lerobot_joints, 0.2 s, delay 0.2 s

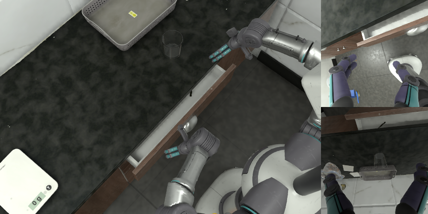R joints 164 14 8 88 -21 -49 -80, 415 -219 347, 49 -1 -87, 1 100 0, 83, tips 0 -68 84, 8 67 85, -8 67 85. L joints 135 36 68 122 99 84 -35, 315 129 258, 39 18 -90, -35 -88 -32, 62, tips 0 38 96, 8 -35 97, -8 -35 97. Torso joints 230. Camera 155 359 1273, 27 -28 -92, -74 -67 -2
{"right_j1.pos": 163.5, "right_j2.pos": 13.7, "right_j3.pos": 7.7, "right_j4.pos": 87.5, "right_j5.pos": -20.9, "right_j6.pos": -49.0, "right_j7.pos": -80.0, "right_grip.pos": 100, "right_thumb_x.pos": 0.0, "right_thumb_y.pos": -68.1, "right_thumb_z.pos": 83.8, "right_index_x.pos": 7.6, "right_index_y.pos": 66.8, "right_index_z.pos": 85.3, "right_middle_x.pos": -7.6, "right_middle_y.pos": 66.8, "right_middle_z.pos": 85.3, "left_j1.pos": 135.4, "left_j2.pos": 35.9, "left_j3.pos": 67.9, "left_j4.pos": 122.4, "left_j5.pos": 99.5, "left_j6.pos": 83.7, "left_j7.pos": -34.8, "left_grip.pos": 75, "left_thumb_x.pos": 0.0, "left_thumb_y.pos": 38.0, "left_thumb_z.pos": 96.4, "left_index_x.pos": 7.6, "left_index_y.pos": -35.5, "left_index_z.pos": 97.0, "left_middle_x.pos": -7.6, "left_middle_y.pos": -35.5, "left_middle_z.pos": 97.0, "t1.pos": 230.0}

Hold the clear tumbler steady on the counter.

{"right_j1.pos": 156.8, "right_j2.pos": 9.1, "right_j3.pos": 4.3, "right_j4.pos": 95.4, "right_j5.pos": -24.3, "right_j6.pos": -19.5, "right_j7.pos": -73.1, "right_grip.pos": 100, "right_thumb_x.pos": 0.0, "right_thumb_y.pos": -68.5, "right_thumb_z.pos": 83.7, "right_index_x.pos": 7.6, "right_index_y.pos": 67.6, "right_index_z.pos": 84.5, "right_middle_x.pos": -7.6, "right_middle_y.pos": 67.6, "right_middle_z.pos": 84.5, "left_j1.pos": 129.6, "left_j2.pos": 40.0, "left_j3.pos": 55.3, "left_j4.pos": 138.8, "left_j5.pos": 69.8, "left_j6.pos": 78.2, "left_j7.pos": -28.5, "left_grip.pos": 62, "left_thumb_x.pos": 0.0, "left_thumb_y.pos": 34.1, "left_thumb_z.pos": 96.3, "left_index_x.pos": 7.6, "left_index_y.pos": -28.7, "left_index_z.pos": 97.0, "left_middle_x.pos": -7.6, "left_middle_y.pos": -28.7, "left_middle_z.pos": 97.0, "t1.pos": 230.0}
